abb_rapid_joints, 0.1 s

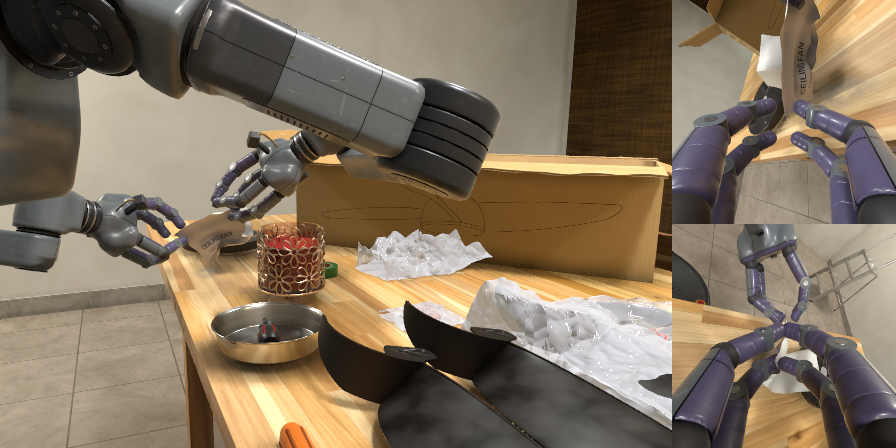R joints 39 62 -52 105 -60 64 146, 517 -61 140, -10 82 -57, 61 50 61, 0, tips 22 -6 177, 22 7 178, -22 1 172, -22 -11 180. L joints -3 54 -61 133 -50 -57 117, 498 63 69, 92 -19 -34, -39 -46 -80, 18, tips 22 19 176, 22 -18 176, -22 -18 175, -22 18 176. Torso joints 541. Camera -379 -660 296, 91 38 -18, 39 -92 0
T_ROB_R: MoveAbsJ [38.8,62.1,-52.2,104.6,-60.3,64.4,146.1], vmax, fine, tool0;
T_ROB_R: g_MoveTo 0.0;
T_ROB_R: Set_thumb [22.5,-6.0,176.6];
T_ROB_R: Set_index [22.1,6.8,177.7];
T_ROB_R: Set_middle [-22.1,0.9,172.2];
T_ROB_R: Set_ring [-22.1,-11.3,180.0];
T_ROB_L: MoveAbsJ [-2.8,53.7,-60.9,133.3,-50.2,-57.1,117.4], vmax, fine, tool0;
T_ROB_L: g_MoveTo 18.2;
T_ROB_L: Set_thumb [21.9,19.0,176.0];
T_ROB_L: Set_index [22.1,-18.4,176.0];
T_ROB_L: Set_middle [-22.1,-18.1,175.5];
T_ROB_L: Set_ring [-22.1,18.3,175.6];
Set_torso [541.2];

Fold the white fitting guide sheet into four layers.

T_ROB_R: g_MoveTo 0.5;
T_ROB_R: Set_thumb [22.5,13.1,166.6];
T_ROB_R: Set_index [22.1,-23.2,161.6];
T_ROB_R: Set_middle [-22.1,-17.1,163.2];
T_ROB_R: Set_ring [-22.1,22.7,160.5];
T_ROB_L: MoveAbsJ [-3.1,54.0,-60.9,133.6,-50.4,-57.3,117.6], vmax, fine, tool0;
T_ROB_L: g_MoveTo 23.5;
T_ROB_L: Set_thumb [21.9,22.0,176.0];
T_ROB_L: Set_index [22.1,-21.3,176.0];
T_ROB_L: Set_middle [-22.1,-22.0,175.5];
T_ROB_L: Set_ring [-22.1,21.3,175.6];
